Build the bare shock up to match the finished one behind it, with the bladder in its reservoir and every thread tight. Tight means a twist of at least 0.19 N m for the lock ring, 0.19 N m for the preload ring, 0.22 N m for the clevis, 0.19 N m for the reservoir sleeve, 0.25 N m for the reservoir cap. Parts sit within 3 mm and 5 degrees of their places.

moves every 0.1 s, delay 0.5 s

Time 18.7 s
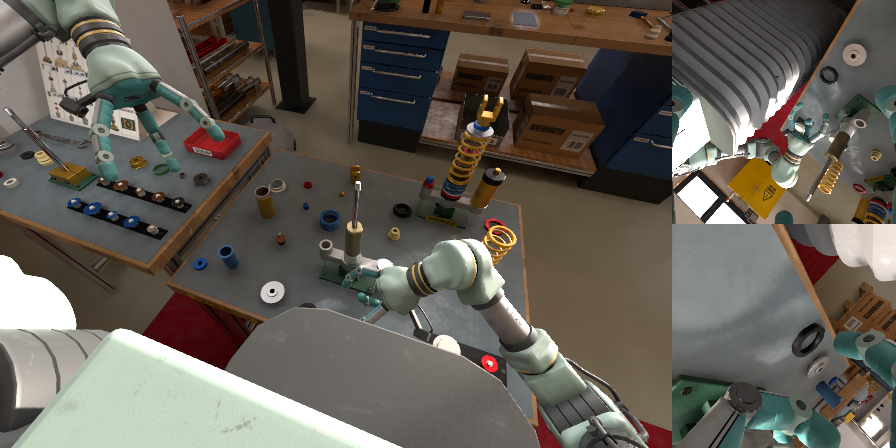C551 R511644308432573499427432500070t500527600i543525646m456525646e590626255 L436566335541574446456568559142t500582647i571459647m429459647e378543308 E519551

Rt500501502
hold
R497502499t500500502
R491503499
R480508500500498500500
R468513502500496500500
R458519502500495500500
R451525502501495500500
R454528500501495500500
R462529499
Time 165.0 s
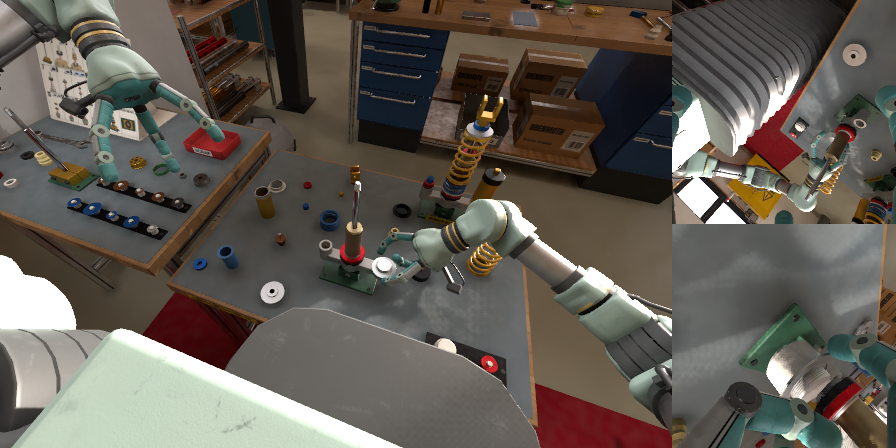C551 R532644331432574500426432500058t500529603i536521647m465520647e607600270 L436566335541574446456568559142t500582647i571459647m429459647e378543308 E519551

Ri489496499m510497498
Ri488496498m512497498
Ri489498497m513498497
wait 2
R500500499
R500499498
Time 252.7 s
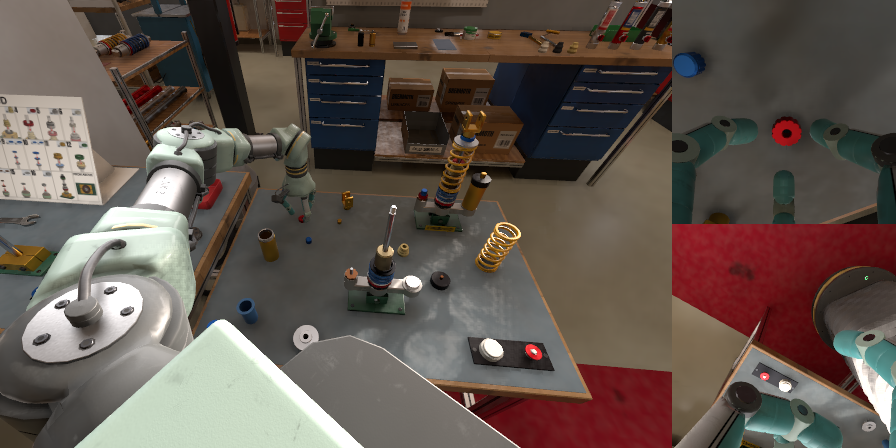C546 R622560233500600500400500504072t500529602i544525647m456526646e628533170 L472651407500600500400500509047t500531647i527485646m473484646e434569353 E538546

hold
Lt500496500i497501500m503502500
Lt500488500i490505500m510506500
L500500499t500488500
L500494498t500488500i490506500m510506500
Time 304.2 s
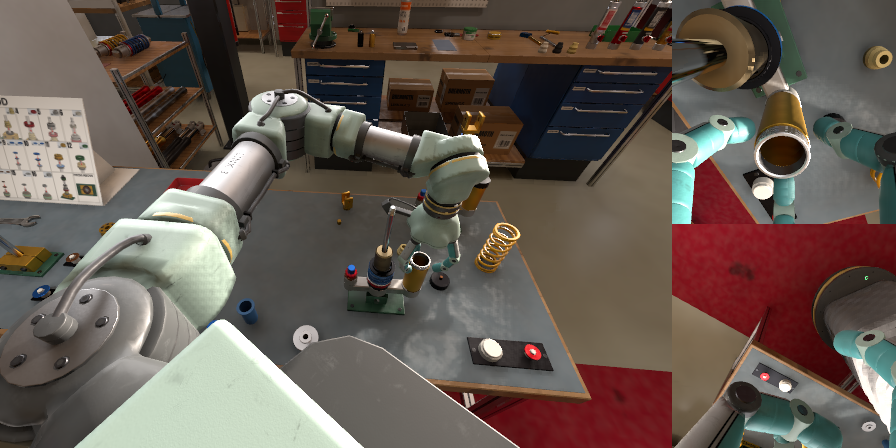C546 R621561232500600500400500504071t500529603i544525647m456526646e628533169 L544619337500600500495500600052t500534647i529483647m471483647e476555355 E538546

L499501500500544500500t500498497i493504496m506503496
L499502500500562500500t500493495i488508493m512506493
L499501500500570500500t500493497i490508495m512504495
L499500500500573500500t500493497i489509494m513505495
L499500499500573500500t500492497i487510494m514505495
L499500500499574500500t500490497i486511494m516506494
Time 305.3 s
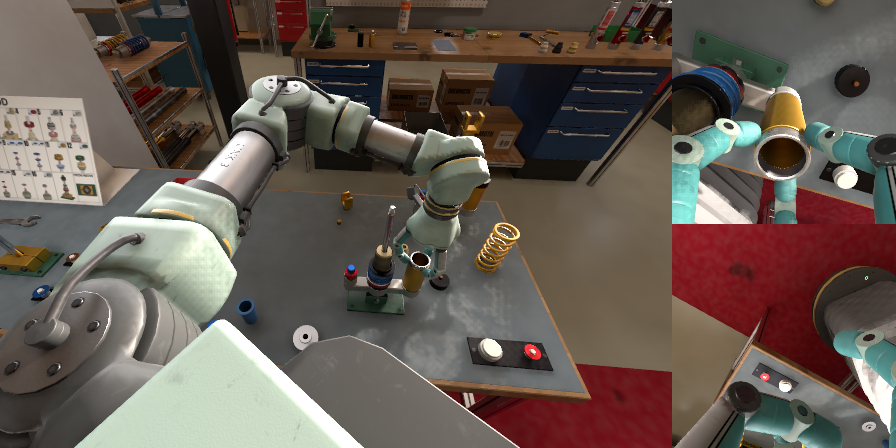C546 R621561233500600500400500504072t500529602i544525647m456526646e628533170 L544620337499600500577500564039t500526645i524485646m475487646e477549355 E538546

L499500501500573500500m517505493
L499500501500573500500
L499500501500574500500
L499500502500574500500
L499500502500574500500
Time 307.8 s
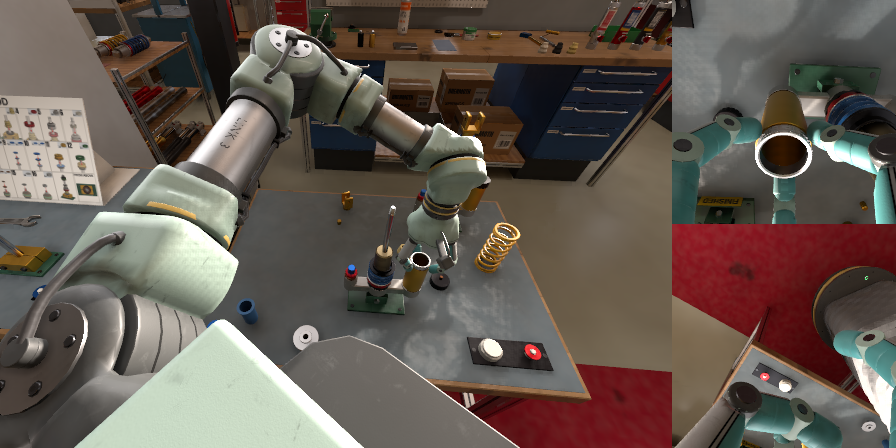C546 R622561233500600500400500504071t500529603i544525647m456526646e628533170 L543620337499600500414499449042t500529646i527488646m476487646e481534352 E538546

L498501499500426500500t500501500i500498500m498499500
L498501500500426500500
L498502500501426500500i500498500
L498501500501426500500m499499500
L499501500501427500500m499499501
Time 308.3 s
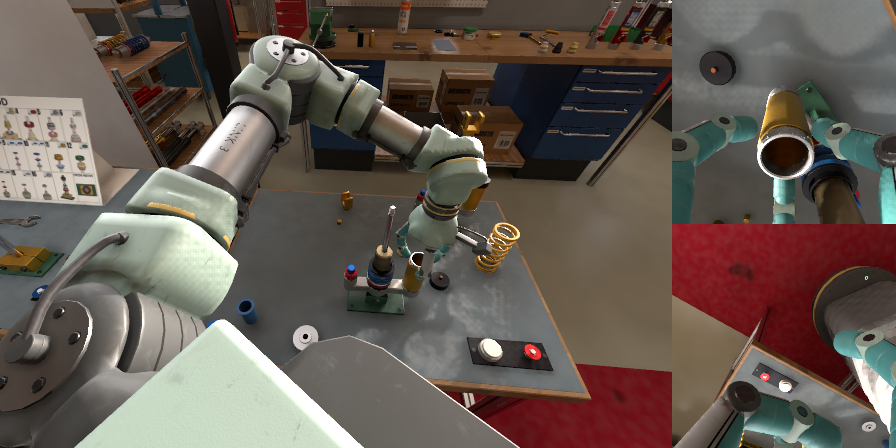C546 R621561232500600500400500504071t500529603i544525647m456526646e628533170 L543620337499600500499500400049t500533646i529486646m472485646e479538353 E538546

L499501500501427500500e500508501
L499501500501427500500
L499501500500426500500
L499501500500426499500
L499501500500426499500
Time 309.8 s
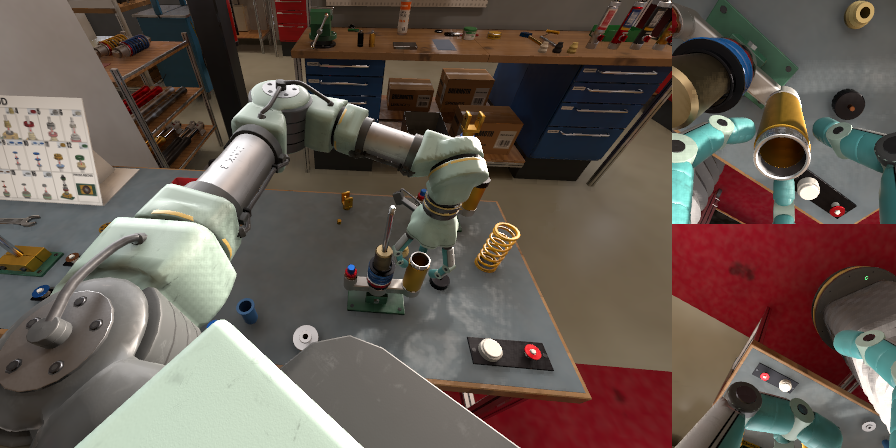C546 R621561232500600500400500504071t500528603i544525647m456526646e627533170 L544620337500600500531500595051t500533646i529483646m471483647e476551355 E538546

hold
L499501499500501500500t500496500i497502500m504503500
L499501499500506500500t500488500i490506500m511506500
L498501499500524500500t500488500m511506499
L498500500500545499500t500498500i498501500m502501499
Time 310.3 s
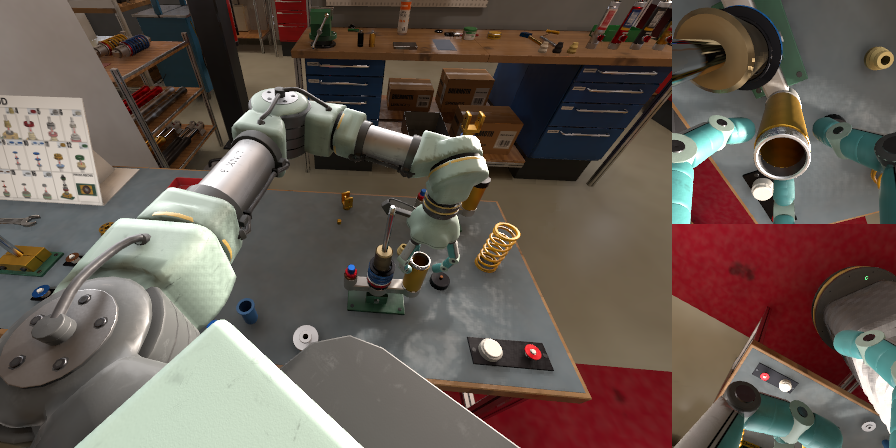C546 R621561232500600500400500504071t500529603i544525647m456526646e628533170 L544620338499600500495500600051t500533646i529483646m471483647e476554355 E538546

L498501500499562499500t500497497i494504496m506503496
L499501500499570500500t500493496i489507494m512506494
L499501500499572500500i490507495
L499500500500573500500i491507496m513506495
L499500500500573499500t500491496i489508495m514506494
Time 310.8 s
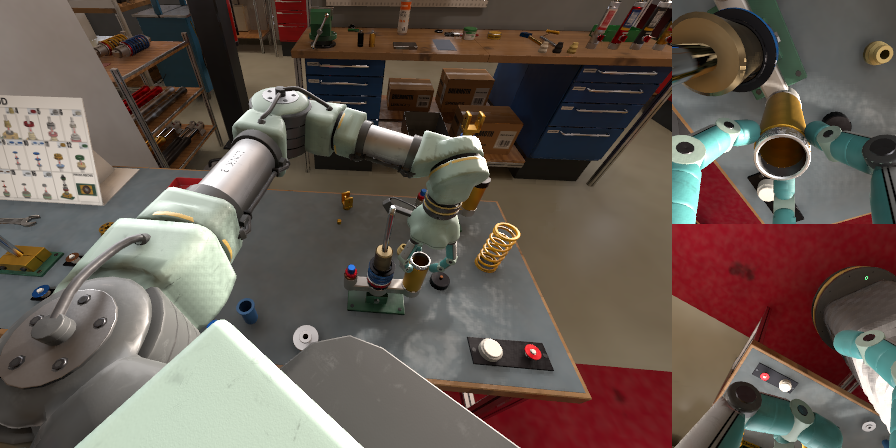C546 R621561232500600500400500504072t500529602i544525647m456526646e628533170 L544620337499600500506500600040t500527648i525485648m476486648e476553355 E538546

L499499500500574499500t500490496i487510494m516507493
L499499500499574500500t500489496m517508493
L499499500499574500500
L499499501499574500500
L499499501499574499500
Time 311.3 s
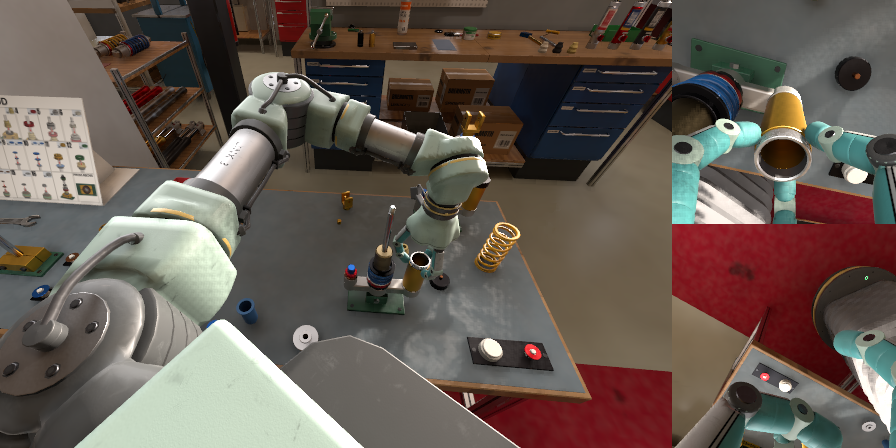C546 R621561232500600500400500504071t500529603i544525647m456526646e628533170 L544620337499600500588501548039t500527646i524485646m475487646e477547355 E538546

L499499501499574499500
L499499501500574499500
L500499501500574499500
L500499501500574499500
L500499501500574500500
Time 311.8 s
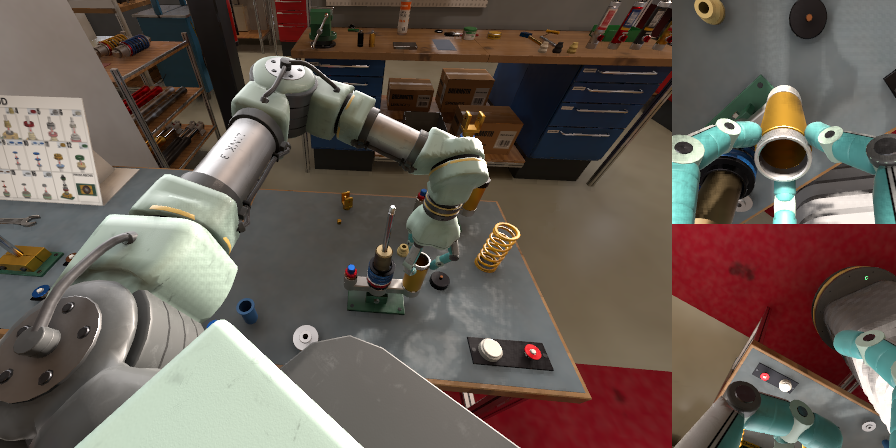C546 R621561233500600500400500504071t500529603i544525647m456526646e628533170 L543620337499600499588501453039t500527646i523486646m476487646e478542354 E538546

L499499501500574500500
L499499501500574500500m517506493
L500499501499573500500
L500499501499573500500
L500499501499570500500
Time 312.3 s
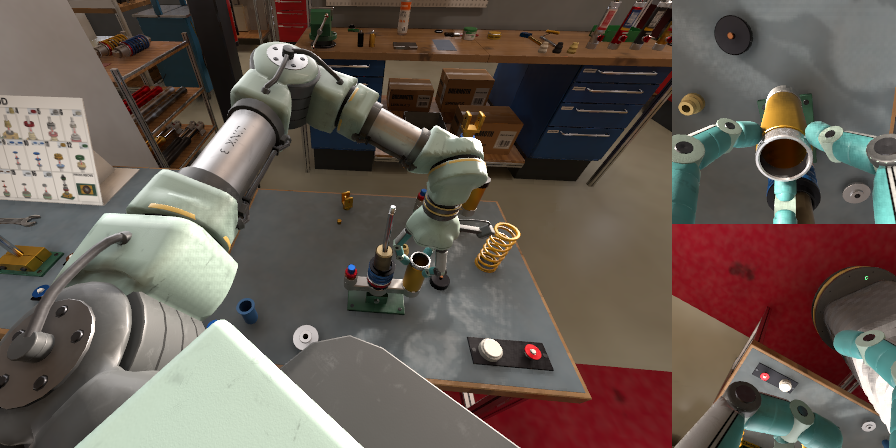C546 R621561233500600500400500504072t500529602i544525647m456526646e628533170 L543620337499600500520500402039t500527646i523486646m476487646e479539353 E538546

L500499501500552499500
L500499501500531499500
Lt500488495m515506494
hold
hold
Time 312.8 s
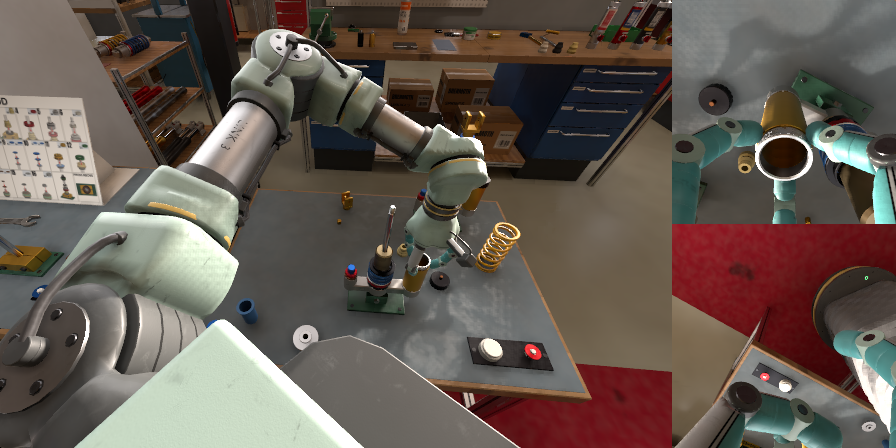C546 R621561233500600500400500504072t500529602i544525647m456526646e628533170 L543620337498600500424499435039t500528646i524487646m477487646e481535352 E538546

L500499500
Lt500490497i489505496m511505496
Lt500497499i496502499m504502499
L500500500500494500500t500501500i501500500m499500500
L500500499501477500500t500502500i502499500m498499500
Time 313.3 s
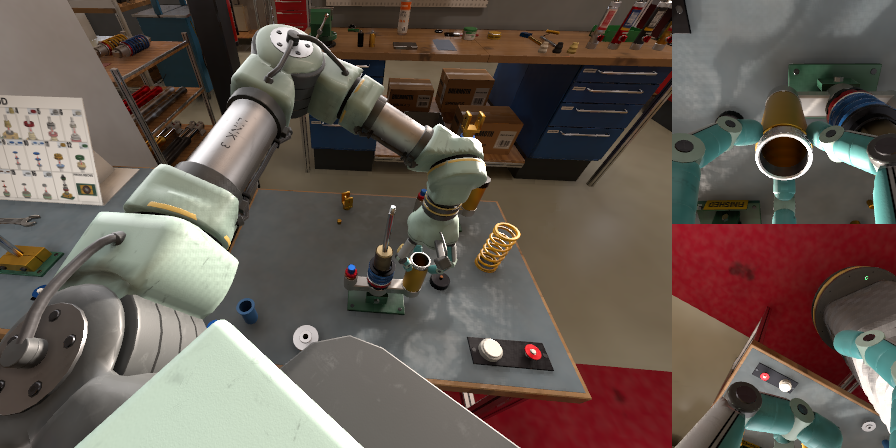C546 R621561233500600500400500504071t500529603i544525647m456526646e628533170 L543620337499600500409499458039t500528646i525488646m477487646e481534352 E538546

L499501499501457500500t500503500i503498500m497498500
L499501499501441500500i503498500m497498500
L498501499501433500500t500502500
L498500500500430500500i501499500m498498500
L498500500500429500500i500498500m498498500
L498501500500429500500i500498500
L498501500501429500500
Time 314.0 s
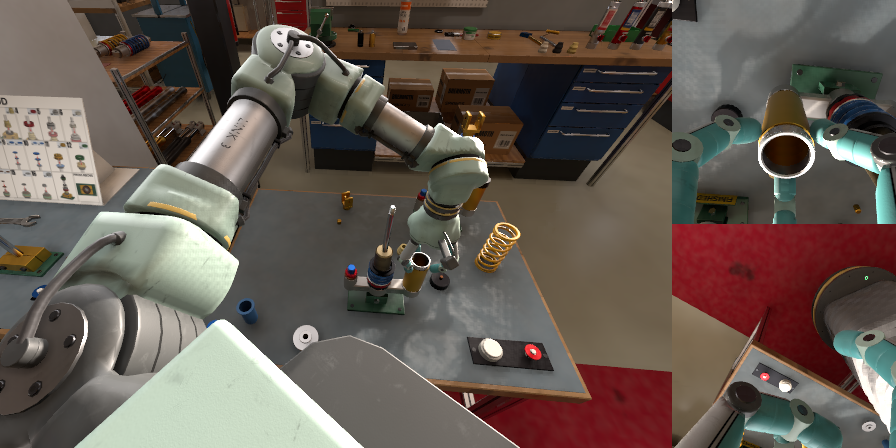C546 R621561232500600500400500504071t500528603i544525647m456526646e628533170 L543620337499600500422499437045t500532647i527487646m474486646e481535352 E538546

L498501500501429500500
L499500500501429500500
L499501500501429500500
L499500500501429500500
L499501500501429500500
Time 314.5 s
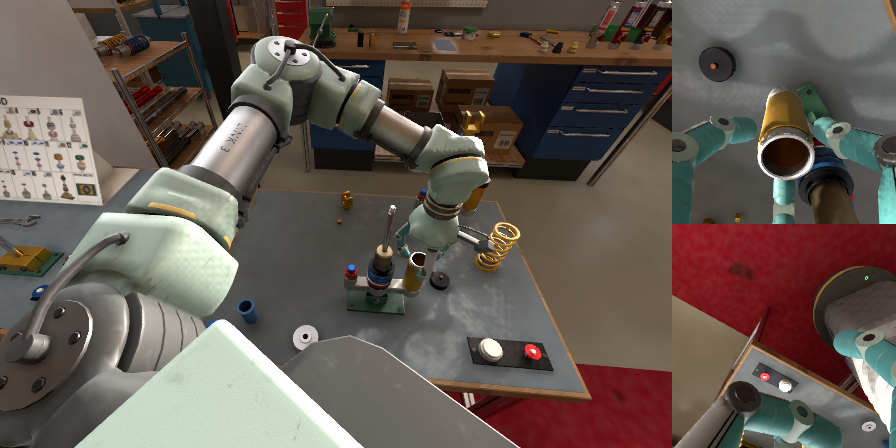C546 R621561232500600500400500504072t500529602i544525647m456526646e628533170 L543620337499600499504500400050t500533647i529484646m471484646e480538353 E538546

L499501500500429500500
L499501500500429500500
L498501500500432500500
L498501500501450501500
hold
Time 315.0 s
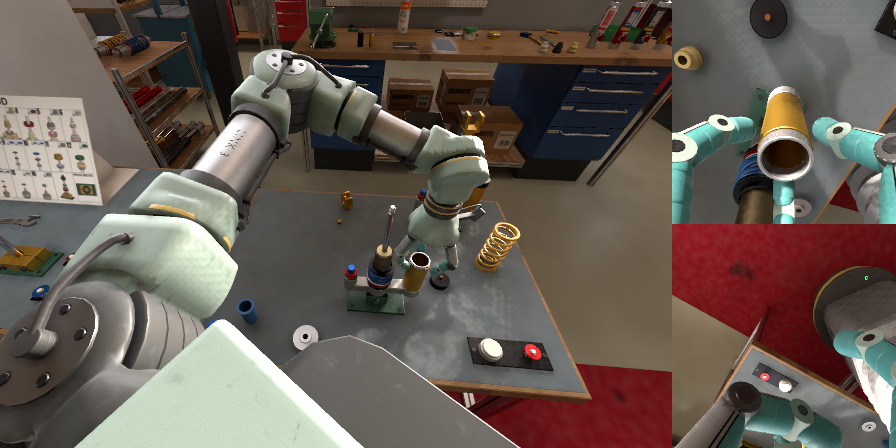C546 R621561232500600500400500504072t500529602i544525647m456526646e628533170 L544620337499600500583501444051t500533647i529484646m471483646e478542354 E538546

L499501499500488500500
hold
hold
L498500500
Lt500495500i497501500m503502500
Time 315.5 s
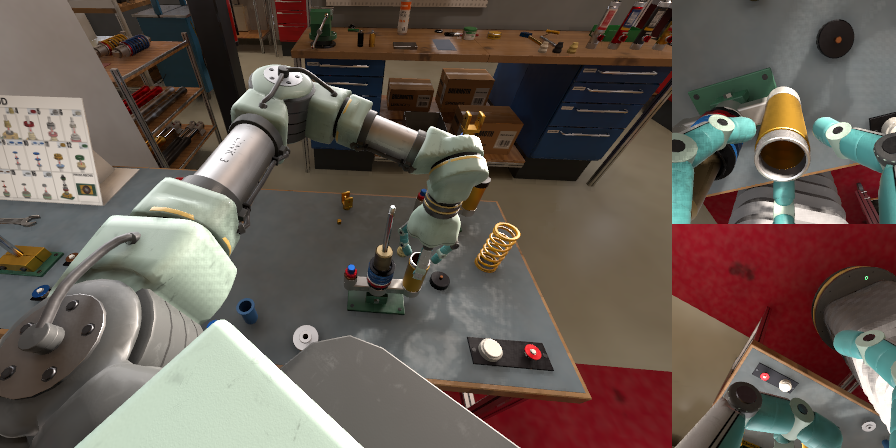C546 R621561232500600500400500504071t500529603i544525647m456526646e628533169 L544620337499600499596501526051t500533647i529484646m471483646e478546355 E538546

L498500500500501500500t500488500i490505500m510506500
L499501500500505500500t500488500m510506500
L499501499500522500500t500494500i491505500m499500500
L498502499500542499500t500495497i494504497m508505496
L498502499500558499500t500489494i487509493m517509492
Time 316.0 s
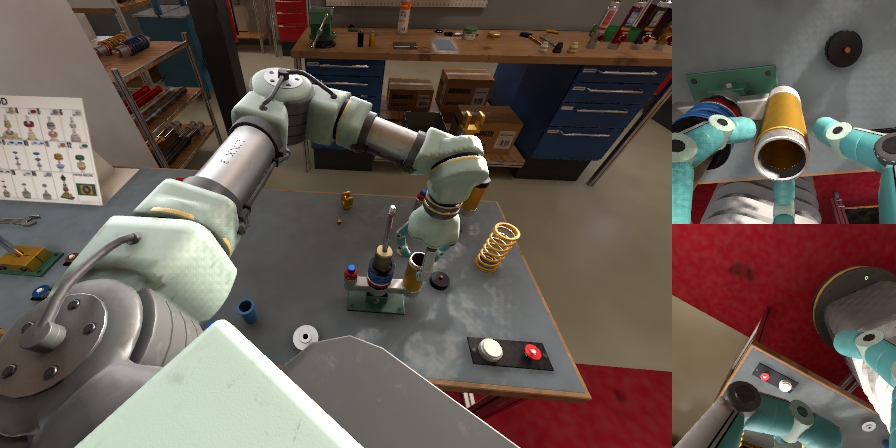C546 R621561232500600500400500504071t500529603i544525647m456526646e628533170 L544620337499600499595501532049t500532647i529484646m472484646e477547355 E538546

L498502499499565499500t500482491i481513488m525513487
L498501499499568499500t500487495i487509494m518508493
L497500500499568499500
L497500500499569499500t500487495i487509494m518508493
L497501500500566499500t500485494i484510492m521509491
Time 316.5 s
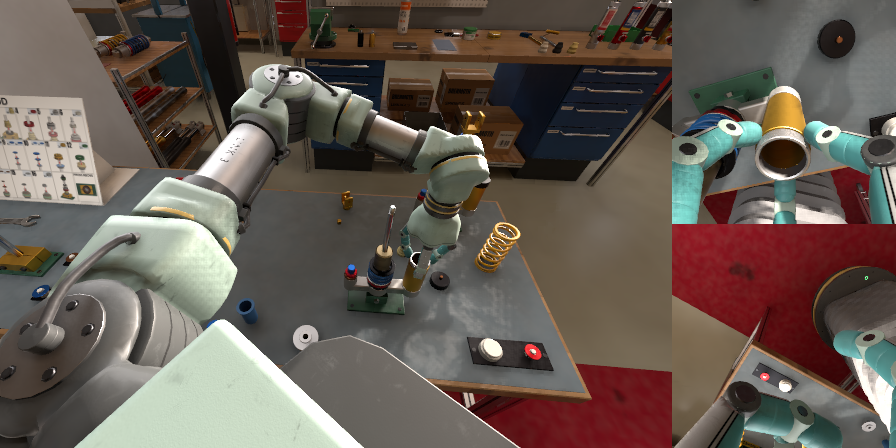C546 R621561232500600500400500504072t500529602i544525647m456526646e628533169 L544620337499600499600501500039t500526647i523486647m474486647e478545355 E538546

L498501501500553499500t500483493i482511491m522510490
L498500501500538499500t500482492i481511490m523511489
L499500501500525500500
L499500501500519500500
L499500501500517500500
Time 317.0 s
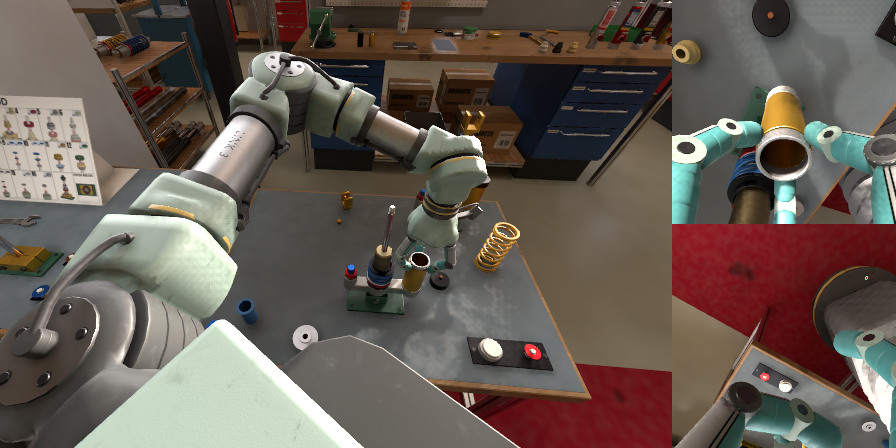C546 R621561233500600500400500504072t500529602i544525647m456526646e627533170 L543620337499600499562499421038t500526647i523487646m475487646e478541354 E538546

L499500501500516500500
L498500501500516499500
L498500501500516499500
L498500501500516499500i483513491m524509490
L498500501500516500500
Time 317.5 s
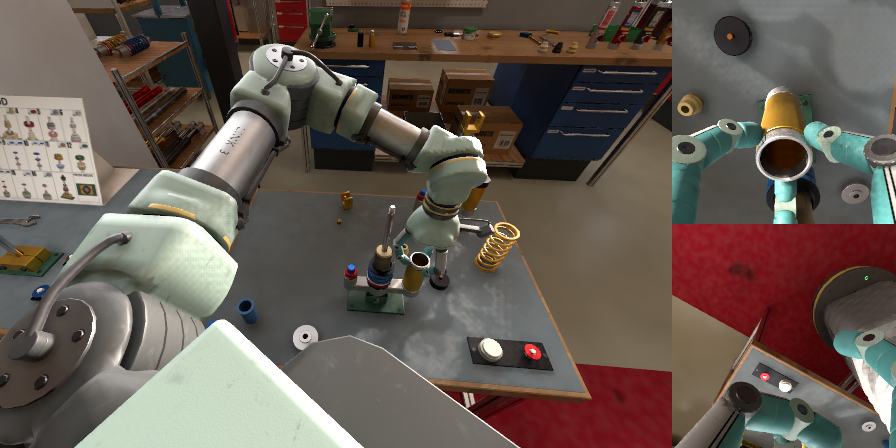C546 R621561233500600500400500504071t500528603i544525647m456526646e627533170 L543620337499600499526499403038t500526647i522486646m475488646e479539354 E538546

L498500501500513500500
L498501501500510500500i483514490m525507489
L498501501500507500500
L498501501500506500500
L498500501500506500500i484515491
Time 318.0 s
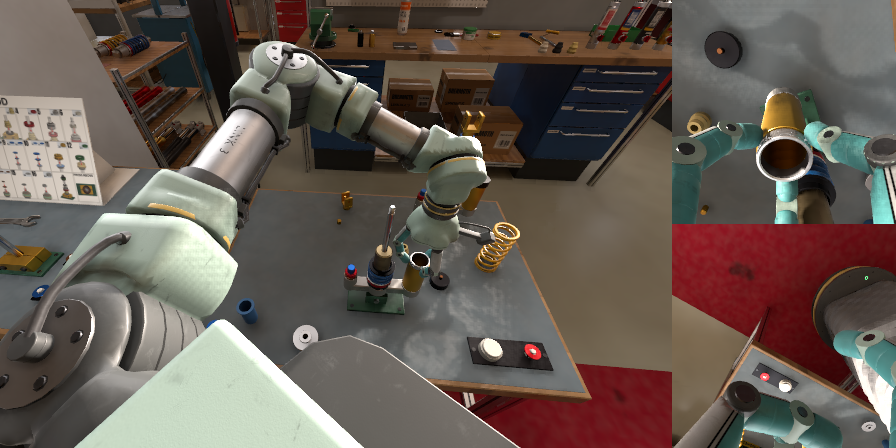C546 R621561233500600500400500504071t500529603i544525647m456526646e627533170 L543620337499600499505499400038t500526647i522486646m474488646e479538353 E538546

L498500501500506499500
L498500501500506499500
L498500501500506499500i484516491m526506489
L498500501500506500500
L498500501500506500500
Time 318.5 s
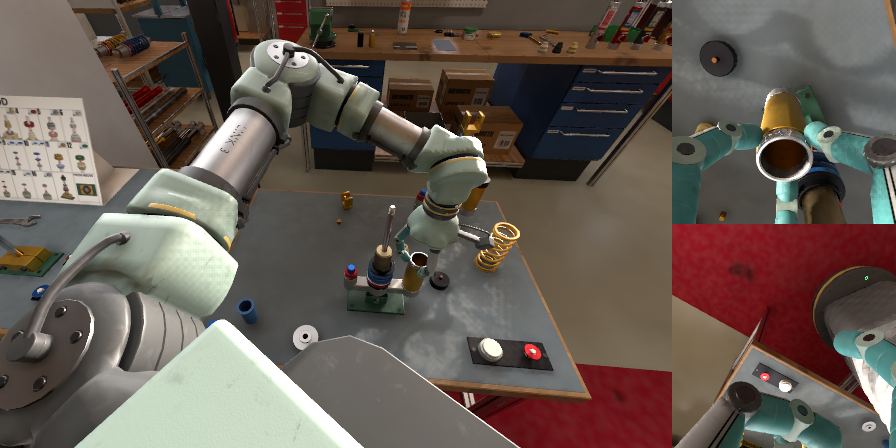C546 R621561233500600500400500504072t500529602i544525647m456526646e627533170 L543620337499600499495499400038t500526647i522486646m474488646e479538353 E538546

L499500501500506500500
L499500502500506500500t499482492i484517490m526505489
L499500502500506499500
L498500501500506499500
L499501500500500500500
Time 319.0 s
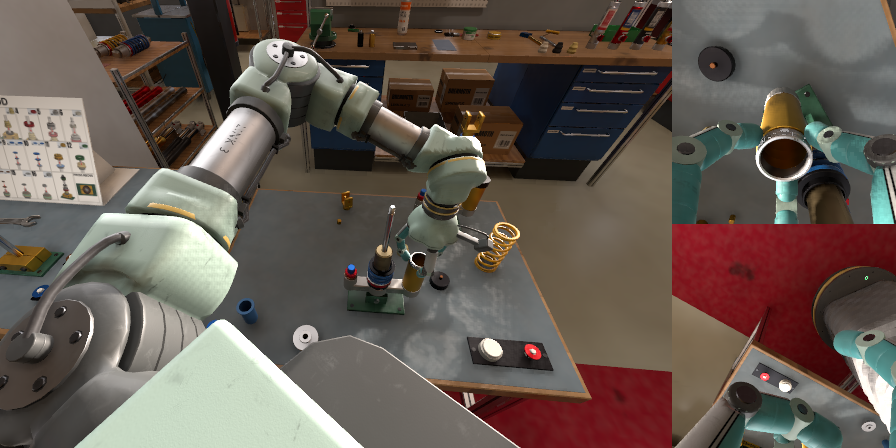C546 R621561233500600500400500504071t500529603i544525647m456526646e627533170 L543620337499600498487498401038t500526647i522486646m475488646e479538353 E538546

hold
L499501500t499482492i485518490m526504489
hold
hold
Lt499484493i484513492m522507491
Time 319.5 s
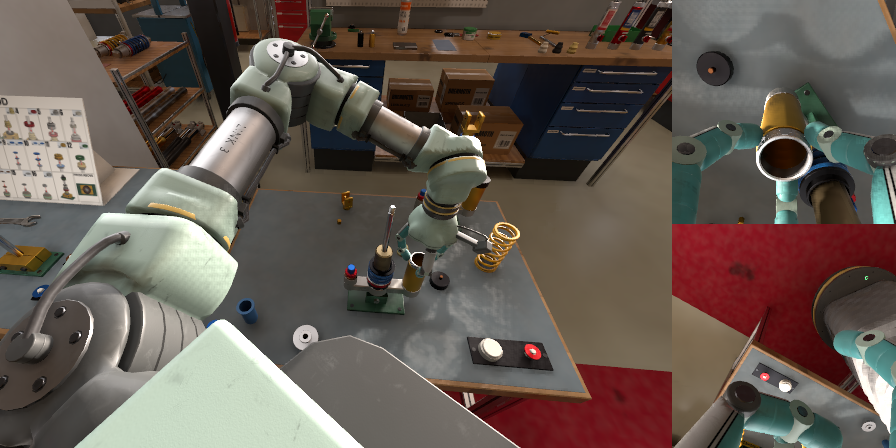C546 R621561233500600500400500504071t500529603i544525647m456526646e627533170 L543620337499600498481498402038t500526647i522486646m475488646e479538353 E538546

Lt500492497i493507497m511502497
Lt500501500i501500500m500499500
L498501500t500502500i502500500m499499500
Lt500503500i503499500m498498500
Lt500503500i503498500m497498500
Lt500505500i504498500m497497500
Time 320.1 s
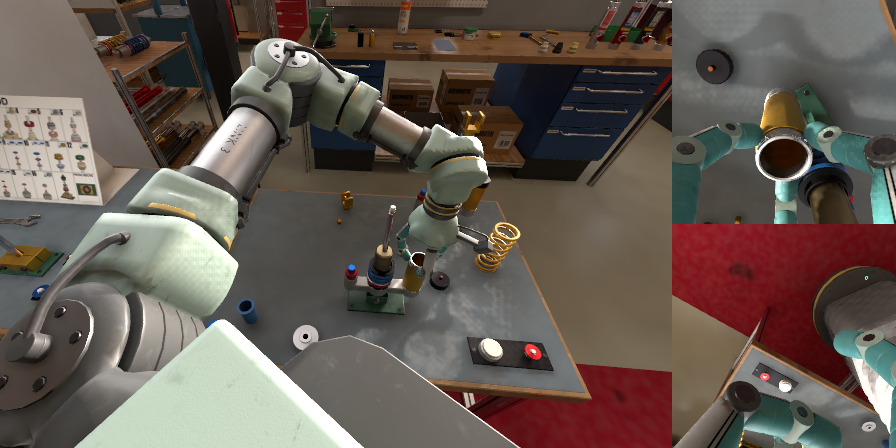C546 R621561233500600500400500504071t500529603i544525647m456526646e628533170 L543620337499600498484498401038t500526647i522486646m474488646e480538353 E538546

Lm499497500
Li503499500
hold
hold
L499494499
L498484499
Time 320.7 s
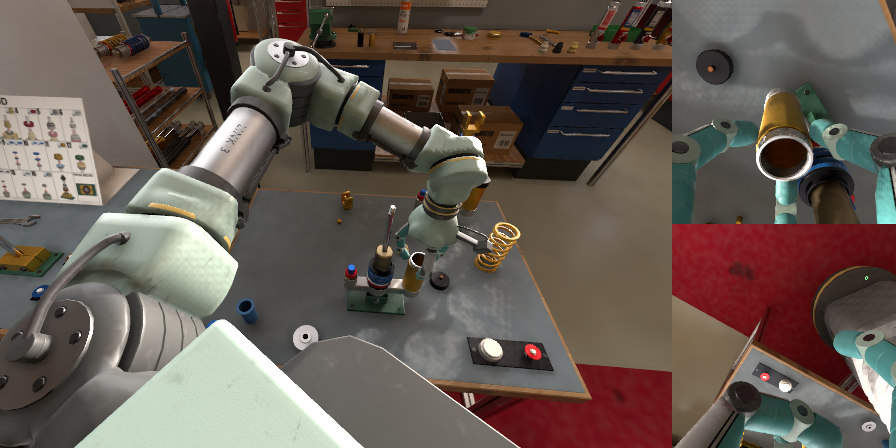C546 R621561232500600500400500504072t500529602i544525647m456526646e628533170 L543620337499600498483498401049t500533647i527483646m470485646e479538353 E538546

L499467499
L499450499
L496438501500499500500
L490432504500498500500
L482430509500496500500
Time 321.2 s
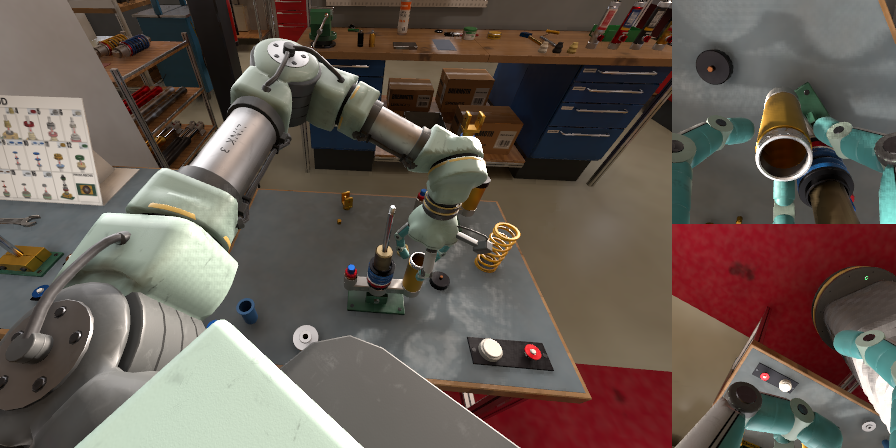C546 R621561232500600500400500504071t500529603i544525647m456526646e628533169 L543620336498600498483498401052t500534647i529483646m471483646e479537353 E538546

L474430512500495500500
L464434514500494500500
L455440514500493500500
L447449515500491500500
L442456515500490500500
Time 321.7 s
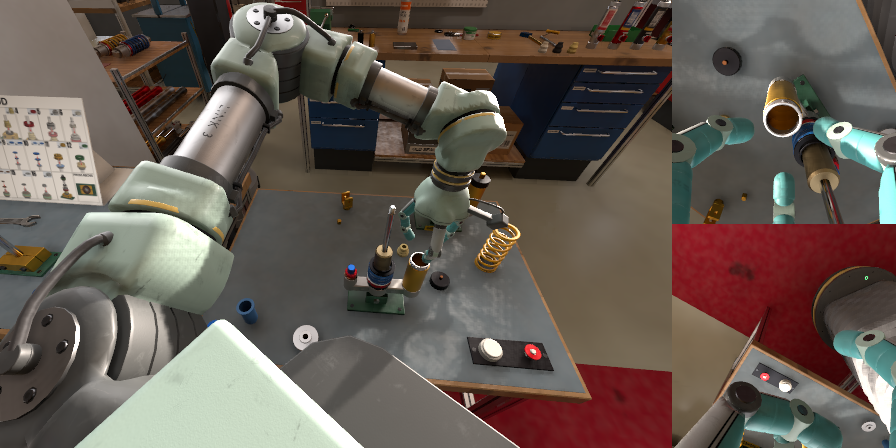C546 R621561232500600500400500504071t500528603i544525647m456526646e627533170 L542599337499600498484498401052t500534647i529483646m471483646e474523350 E538546

L437463514500488500500
L433469511500487500500
L430474509500486500500
L429478509501485501500
L428481508501483501500
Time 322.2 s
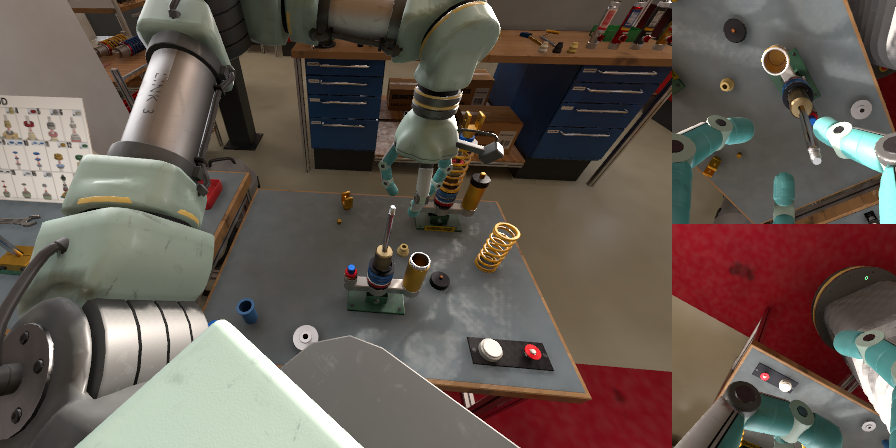C546 R621561233500600500400500504072t500529602i544525647m456526646e628533170 L529577342499600498492498400052t500534647i529483646m471483646e459513347 E538546

L425485505501481501500
L425489504501480500500
L427493502501480500500e442528481
L438499501500482501500e454532487
L454505500500485501500e468529492
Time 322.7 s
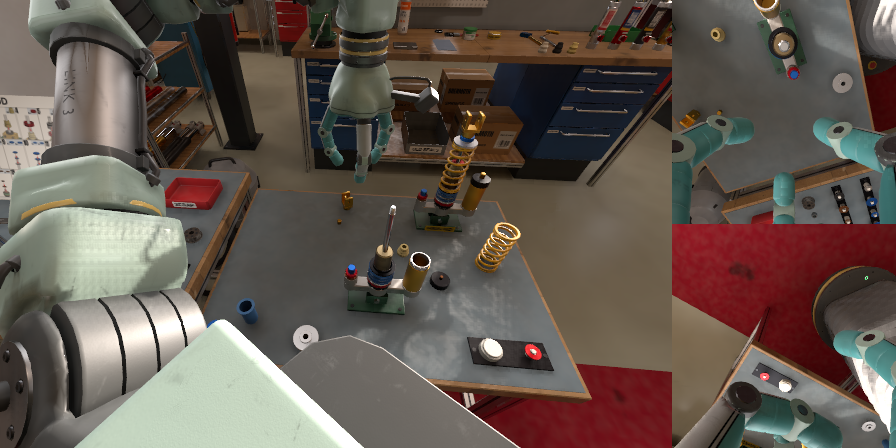C546 R622561233500600500400500504072t500529602i544525647m456526646e628533170 L502563347500600499511499401052t500534647i529483646m471483646e429512341 E538546

L472507499
hold
hold
L498501499
hold
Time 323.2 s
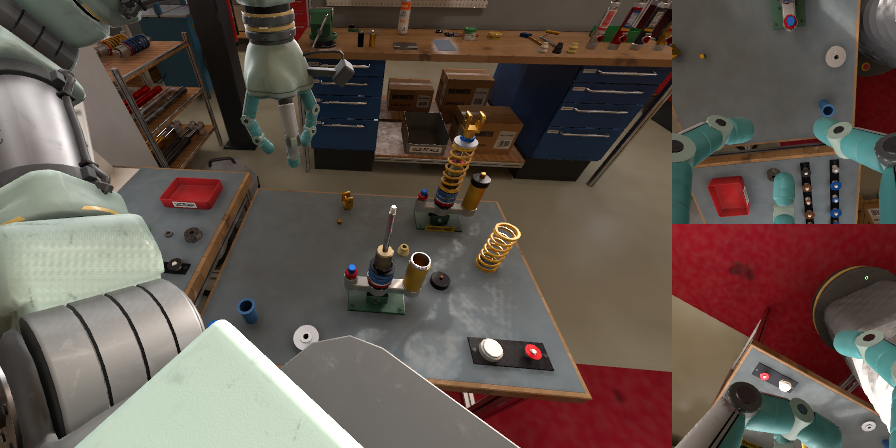C546 R622561233500600500400500504071t500529603i544525647m456526646e628533170 L475559349501600500535499407052t500534647i529483646m471483646e408522335 E538546

hold
L499501499
B500500505
B500498515
B500496530
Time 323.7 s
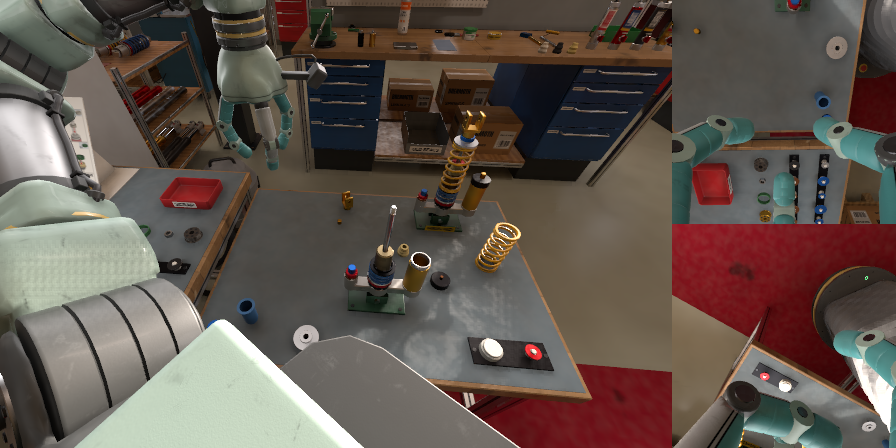C546 R622561233500600500400500504071t500529603i544525647m456526646e628533170 L470561349500600500541500409052t500534647i529483646m471483646e405525334 E538546

B501495545
B501494558
B501493567
B501491575
B501491579
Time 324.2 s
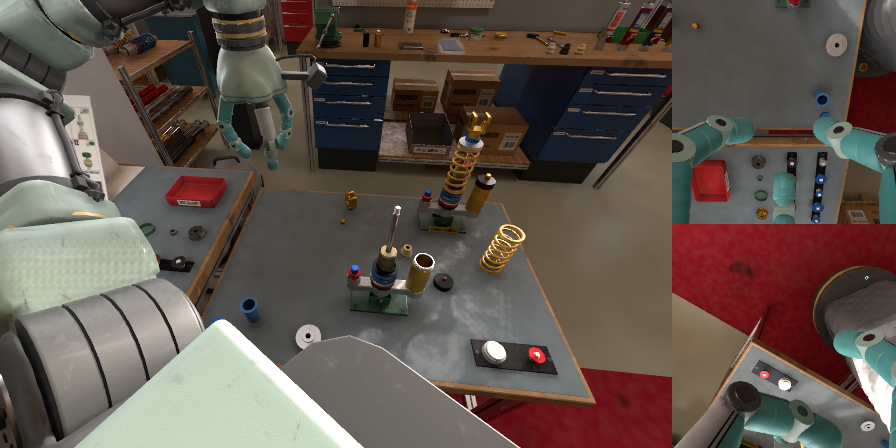C546 R622561233500600500400500504072t500529602i544525647m456526646e628533170 L470561349500600500541500409052t500534647i529483646m471483646e405525334 E538546

B501491581
B501492579
B501492574
B501492566
B501493556
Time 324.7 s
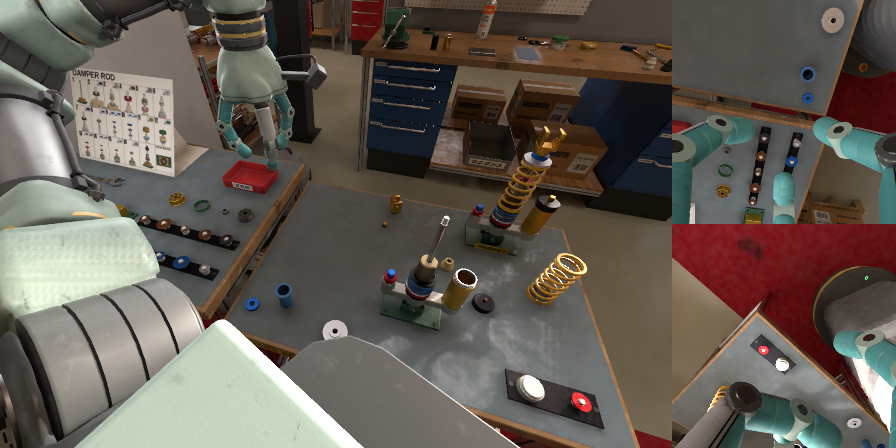C546 R622561233500600500400500504072t500529602i544525647m456526646e628533170 L470561349500600500541500409052t500534647i529483646m471483646e405525334 E538546

B500495544
B500497529
B500499513
hold
hold
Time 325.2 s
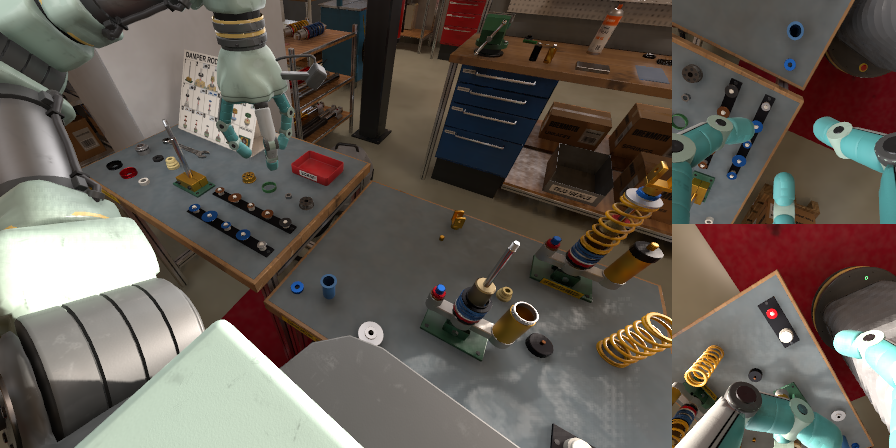C546 R622561233500600500400500504071t500528603i544525647m456526646e627533167 L470561349500600500541500409052t500534647i529483646m471483646e407525336 E538546

hold
hold
hold
E499500
E485501
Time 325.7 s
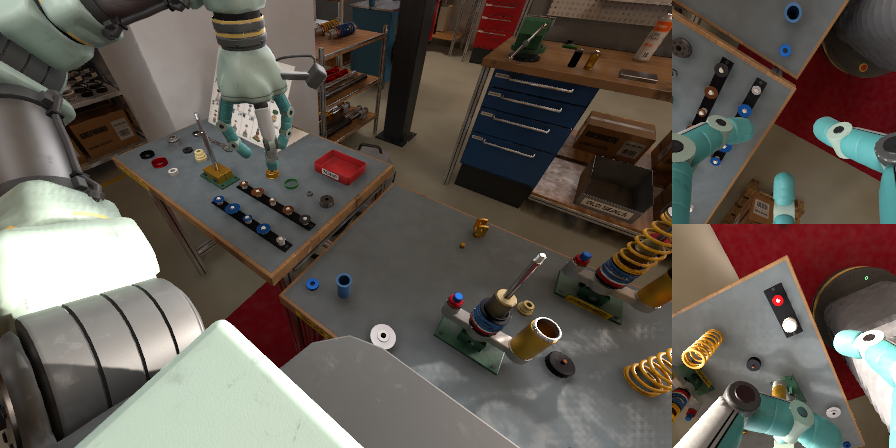C546 R622561233500600500400500504072t500529602i544525647m456526646e628533170 L470561349500600500541500409052t500534647i529483646m471483646e405525334 E538546

E457504
E421506
E389509
E367510
E361511
E372510
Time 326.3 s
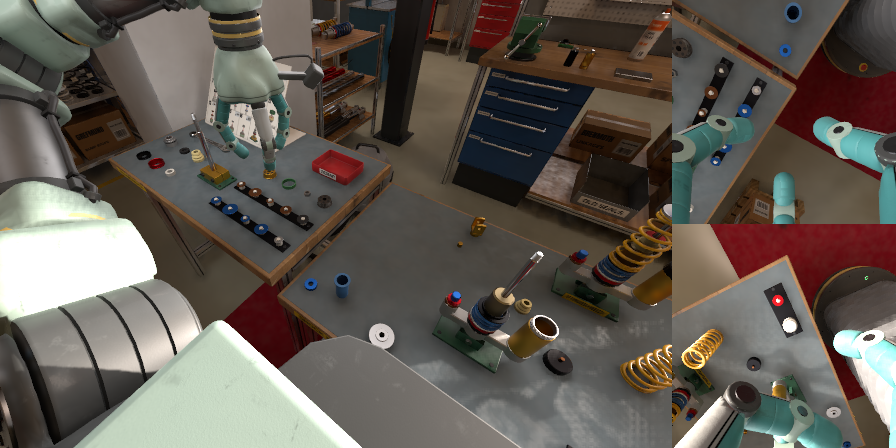C547 R621561238500600500400500500072t500529602i544525647m456526646e631533176 L465561347500600500545500411052t500534647i529483646m471483646e401525330 E535546

E399508
E436505
hold
hold
hold
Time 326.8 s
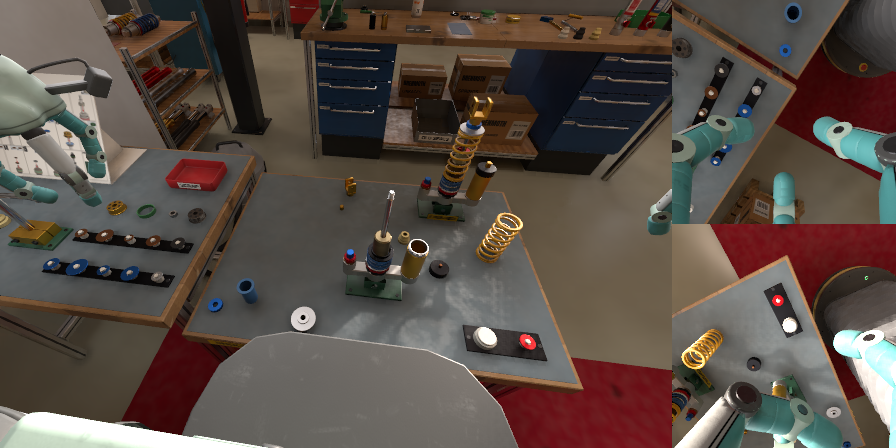C549 R594560308500600500419500442072t500529602i544525647m456526646e637532263 L403560307500600500588500453052t500534647i529483646m471483646e361524255 E500549

hold
hold
hold
L503507500t500503500i503499501m497498500
L506514502
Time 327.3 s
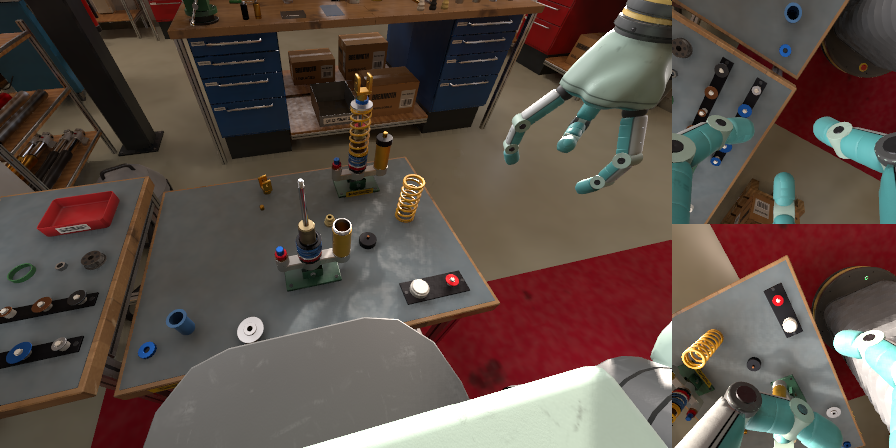C550 R574559328500600500433500425071t500529603i544525647m456526646e627532293 L388560284500600500597500474052t500534647i529483646m471483646e358523224 E487550

L511528507
L516541512500501500500
L519553515
L521561516
L524565515501501500500
L528567515
L529566515501501500500
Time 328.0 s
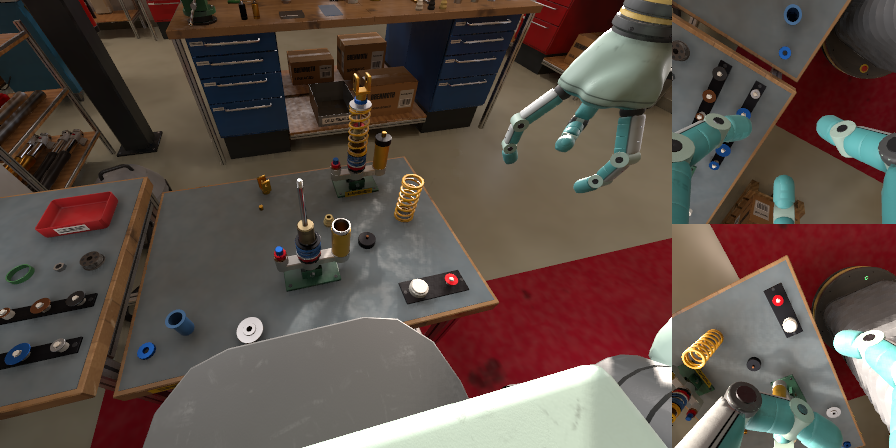C550 R574559328500600500433500425071t500528603i544525647m456526646e627532293 L391566286500600500597500474058t500537647i532482647m468482646e358525226 E487550

L528565516e504513538
L526566516500501499500
L524567516
L525570516501501499500
L525570516501501500500
